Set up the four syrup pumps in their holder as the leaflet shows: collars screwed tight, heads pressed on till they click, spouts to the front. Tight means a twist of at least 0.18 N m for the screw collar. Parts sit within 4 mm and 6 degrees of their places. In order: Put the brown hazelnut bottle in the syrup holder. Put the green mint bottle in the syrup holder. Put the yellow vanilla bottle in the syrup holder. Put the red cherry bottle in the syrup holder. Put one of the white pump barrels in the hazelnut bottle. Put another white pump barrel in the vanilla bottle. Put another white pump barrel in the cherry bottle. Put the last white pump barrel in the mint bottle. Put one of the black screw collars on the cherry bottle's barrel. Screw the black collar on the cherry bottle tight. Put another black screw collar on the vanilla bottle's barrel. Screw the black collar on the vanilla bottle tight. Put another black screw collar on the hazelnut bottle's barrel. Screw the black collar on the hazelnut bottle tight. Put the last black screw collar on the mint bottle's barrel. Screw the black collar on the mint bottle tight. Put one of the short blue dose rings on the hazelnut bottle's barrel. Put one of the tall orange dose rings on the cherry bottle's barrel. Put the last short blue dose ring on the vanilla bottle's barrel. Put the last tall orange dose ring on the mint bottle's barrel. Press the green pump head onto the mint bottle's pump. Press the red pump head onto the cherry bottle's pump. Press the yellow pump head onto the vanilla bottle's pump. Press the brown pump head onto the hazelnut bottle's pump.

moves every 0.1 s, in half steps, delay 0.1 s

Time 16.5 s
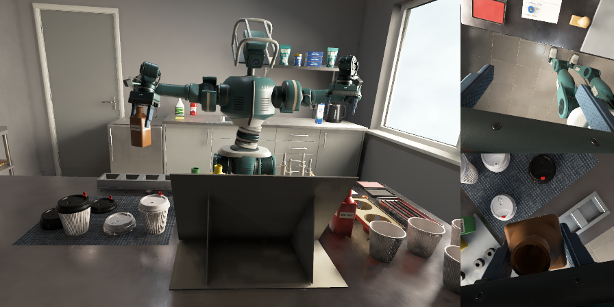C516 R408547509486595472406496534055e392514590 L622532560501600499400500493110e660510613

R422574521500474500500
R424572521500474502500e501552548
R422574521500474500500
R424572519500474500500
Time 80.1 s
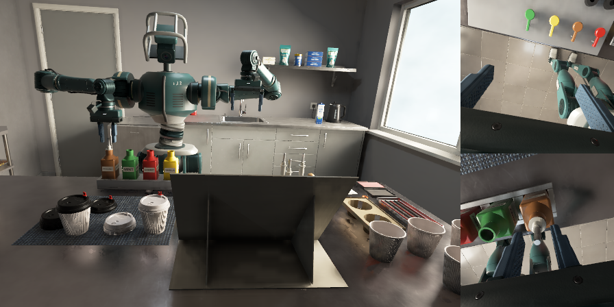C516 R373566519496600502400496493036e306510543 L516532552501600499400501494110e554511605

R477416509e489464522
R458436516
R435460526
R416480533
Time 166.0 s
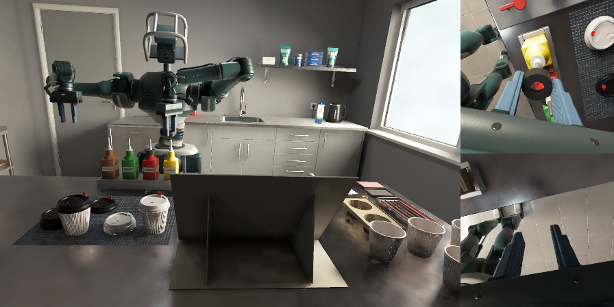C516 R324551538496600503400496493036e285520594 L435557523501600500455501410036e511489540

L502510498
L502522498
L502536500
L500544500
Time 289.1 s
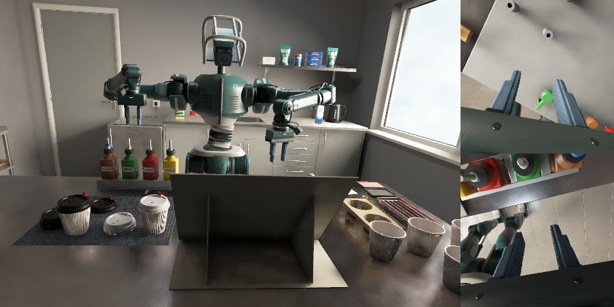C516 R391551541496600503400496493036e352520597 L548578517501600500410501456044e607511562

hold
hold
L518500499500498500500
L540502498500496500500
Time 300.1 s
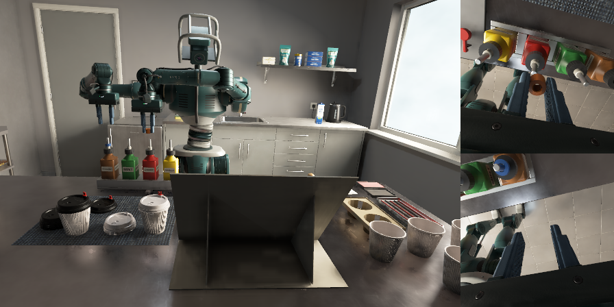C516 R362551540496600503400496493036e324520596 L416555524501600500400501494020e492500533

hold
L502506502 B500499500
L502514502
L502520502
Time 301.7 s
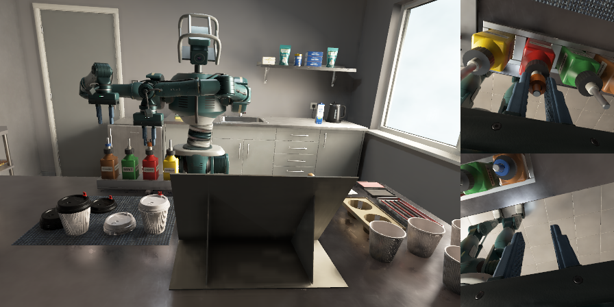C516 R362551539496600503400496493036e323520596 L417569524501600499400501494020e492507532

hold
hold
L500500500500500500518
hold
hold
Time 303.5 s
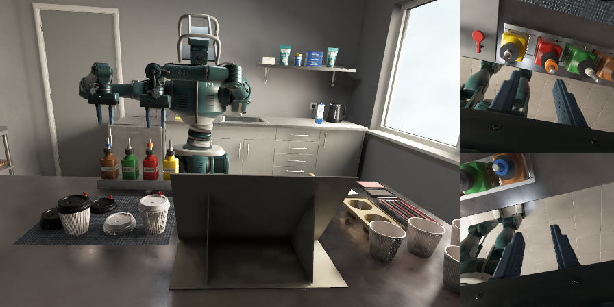C516 R362551540496600503400496493036e323520596 L426550525500600499400500494044e502496532

L614498508
L616502507
L616502507e614500518
L619502509
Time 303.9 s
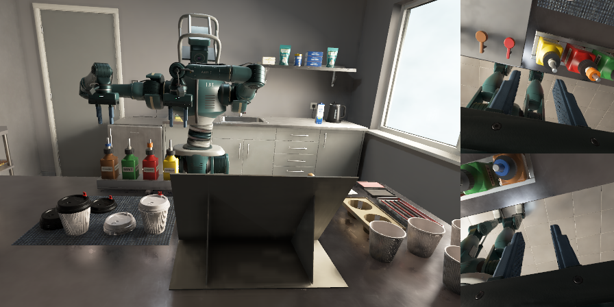C516 R362551540496600503400496493036e323520596 L449549526500600498400500494044e526496531

L619500509
L619500509
L618500507
L619500509e602514560
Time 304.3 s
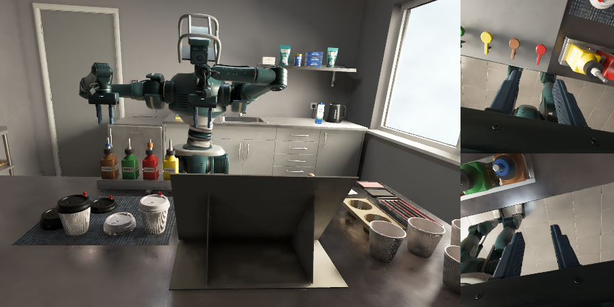C516 R362551540496600503400496493036e323520596 L473549528500600498400500494044e549497538

L617502509e597514569
L616502507e590520574
L616500505e582524579
L614498506e573522582
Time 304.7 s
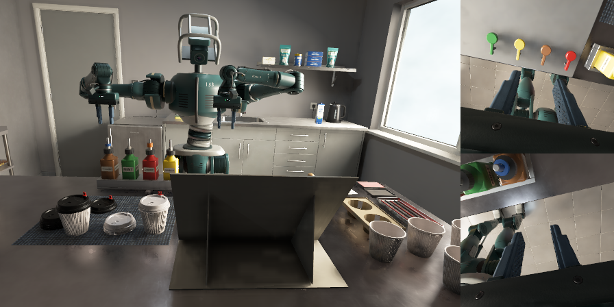C516 R362551540496600503400496493036e323520596 L498549530500600499400500494044e570501552

L614500508
L615502510
L615502510
L616500507
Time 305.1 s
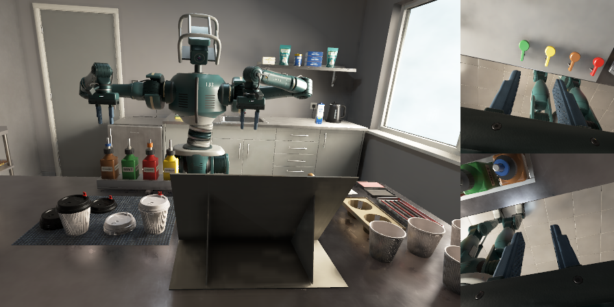C516 R362551540496600503400496493036e323520596 L519549531500600499400500494044e584506571

L616500505
L614500506
L614500506
L614504506
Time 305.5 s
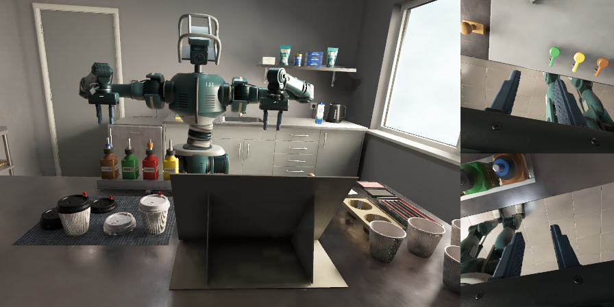C516 R362551540496600503400496493036e323520596 L543549533500600499400500494044e591512588

L610512506
L608524506
L602540505
L596554504
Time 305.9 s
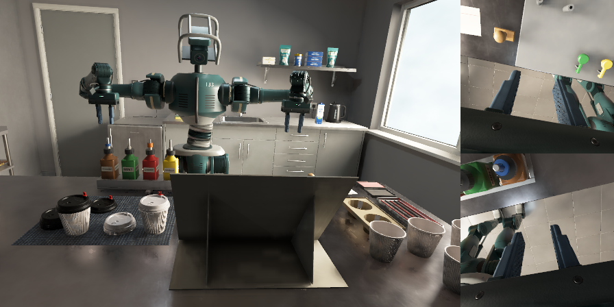C516 R362551540496600503400496493036e323520596 L569551534500600499400500494044e593516599

L592564505500498500500
L592570505
L592572505
L592572505
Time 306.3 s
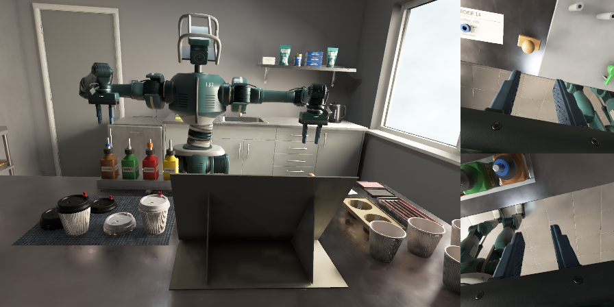C516 R362551540496600503400496493036e323520596 L588564536500600499400499493044e593518606

L591570503
L591570503
L589570503
L592572505
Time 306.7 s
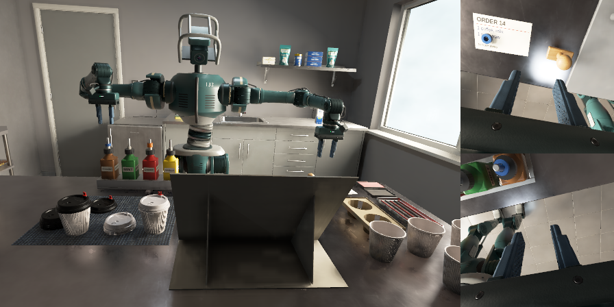C516 R362551540496600503400496493036e323520596 L607578537499600499400499493044e593519606

L587570503
L583566502
L571554502e497504454
L553540500
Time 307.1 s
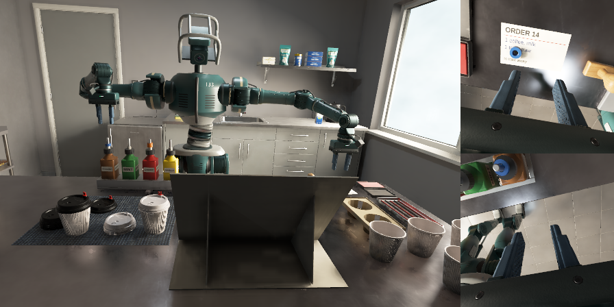C516 R362551540496600503400496493036e323520596 L626593538499600500400499493044e592521598

L532522497
L512512500500500498500
hold
hold
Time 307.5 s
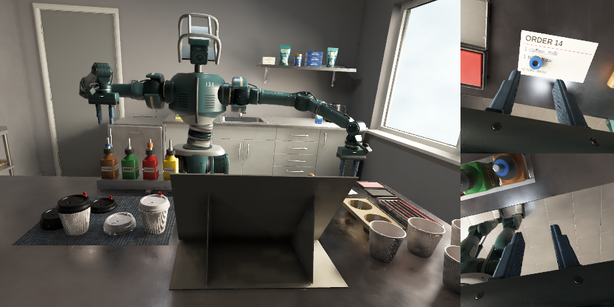C516 R362551539496600503400496493036e323520596 L634599539500600499400500493044e592521592

hold
L502510498
L503524495
L505540495
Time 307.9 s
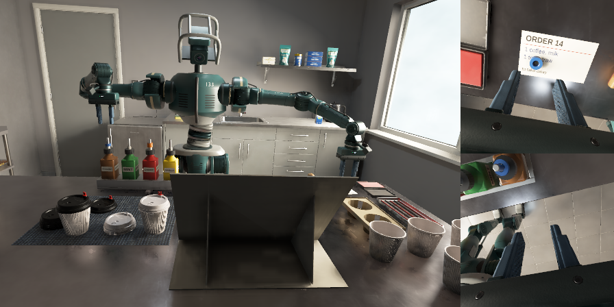C516 R362551540496600503400496493036e323520596 L634599539500600499400500493044e592522591

L503550493
L501552496
L500548498
L500534500
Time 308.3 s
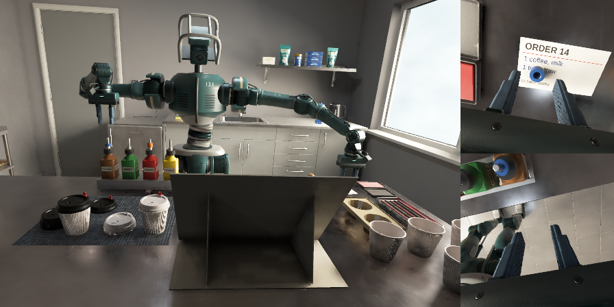C516 R362551540496600503400496493036e323520596 L634608538500600499400500493044e590525586

L500520500
L500508500
hold
hold
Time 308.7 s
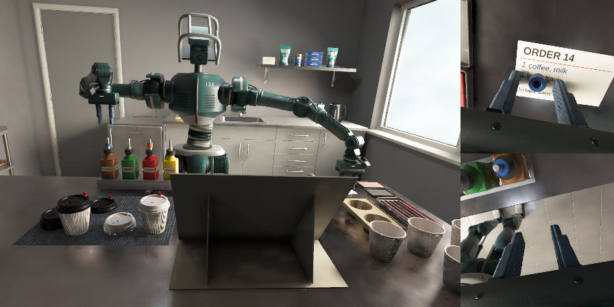C516 R362551540496600503400496493036e323520596 L634614538500600499400500493044e589528584

L500500500500500500460
L500500500500500500460
L500500500500500500460
hold
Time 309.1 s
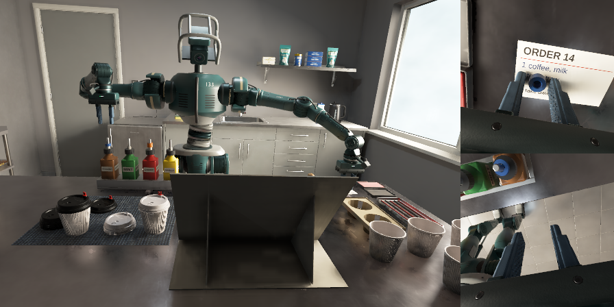C516 R362551540496600503400496493036e323520596 L634614538500600499400500493031e589528584

hold
hold
L500498500
L500492500
L500482500
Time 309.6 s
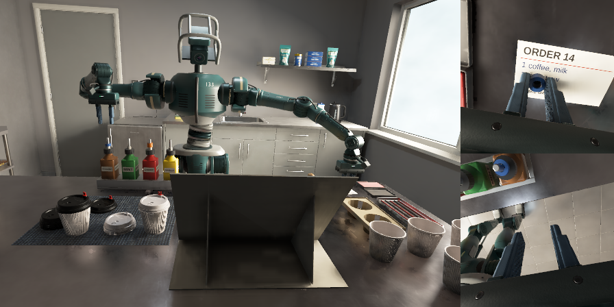C516 R362551540496600503400496493036e323520596 L634614538500600499400500493021e589528584

L502468500
L502456500
L500454502
L498462500
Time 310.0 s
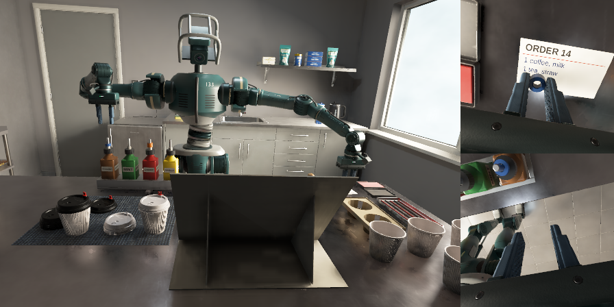C516 R362551540496600503400496493036e323520596 L635608538501600499400500493021e590525587

L500478500
hold
hold
hold
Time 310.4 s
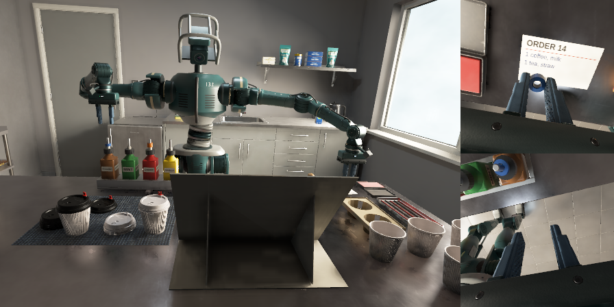C516 R362551540496600503400496493036e323520596 L635603538500600499400500493021e591523589

L486490498
L467476497
L445458496
L429446496
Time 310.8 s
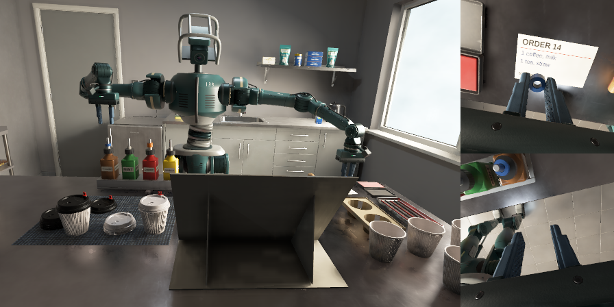C516 R362551539496600503400496493036e323520596 L632600537501600499400501493021e592522592

L417436496
L411432497
L406430496
L406430494
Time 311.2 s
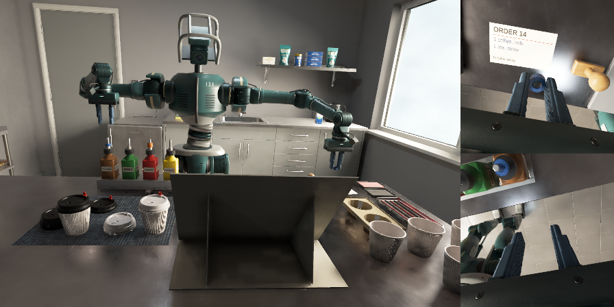C516 R362551540496600503400496493036e323520596 L618590537501600499400501493021e593519603

L406430494
L406432494
L406440494
L402450494
